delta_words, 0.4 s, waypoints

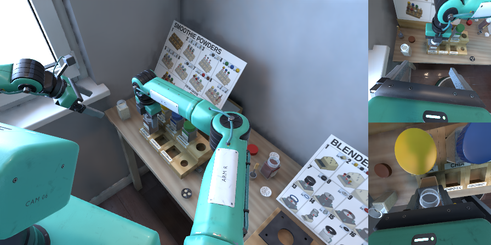R -125 736 652, 0 100 0, 64 0 -77, 46. L -294 557 571, 52 79 33, 53 0 -85, 110. Base. Camera 1624, 2 75 66, 100 -2 0

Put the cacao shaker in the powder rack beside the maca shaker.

R left 1 down 8 tipaway 0 close 6 L right 0 B500500500
